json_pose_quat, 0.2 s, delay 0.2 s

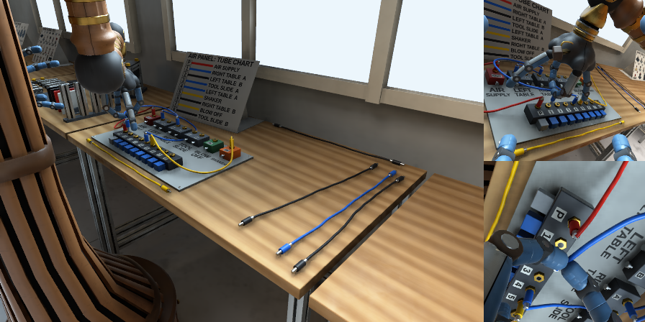R 303 141 103, 0 0 -100, 97 -24 0, 0, tips 0 -8 165, 121 0 174, 0 9 165, -121 0 175. L 122 298 244, 84 -55 2, -19 -26 95, 195, tips 0 110 179, 110 0 179, 0 -109 179, -109 0 179. Camera -220 -1006 505, 63 64 -44, 72 -70 0
{"right": {"position": [0.303, 0.141, 0.103], "rotation": [0.001, 0.788, 0.615, 0.001], "gripper": 0.000, "thumb": [0.000, -0.008, 0.165], "index": [0.121, 0.000, 0.174], "middle": [0.000, 0.009, 0.165], "ring": [-0.121, 0.000, 0.175]}, "left": {"position": [0.122, 0.298, 0.244], "rotation": [0.563, 0.663, 0.228, 0.437], "gripper": 0.195, "thumb": [0.000, 0.110, 0.179], "index": [0.110, 0.000, 0.179], "middle": [0.000, -0.109, 0.179], "ring": [-0.109, 0.000, 0.179]}}

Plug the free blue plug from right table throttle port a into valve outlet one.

{"right": {"thumb": [0.000, -0.002, 0.160], "middle": [0.000, 0.001, 0.159], "ring": [-0.121, 0.000, 0.174]}, "left": {"middle": [0.000, -0.110, 0.179], "ring": [-0.110, 0.000, 0.179]}}
